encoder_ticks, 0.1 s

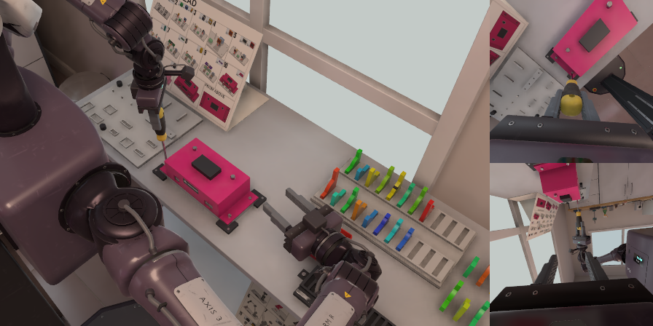R joints 86 100 -116 110 -9 70 54, 374 -269 237, 14 99 -6, -99 14 4, 50. L joints 128 34 -122 127 -64 19 -52, 377 122 199, 0 0 -100, -77 -64 0, 31. Torso joints 819. Base. Camera -76 -599 1038, 46 44 -77, 69 -73 0
3024,3184,733,3299,1941,2846,2659,50,3501,2432,659,3488,1316,2266,1456,31,819,0,0,2048

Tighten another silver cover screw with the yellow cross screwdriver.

3024,3182,731,3298,1943,2846,2659,50,3471,2446,690,3486,1287,2254,1768,0,820,0,0,2048
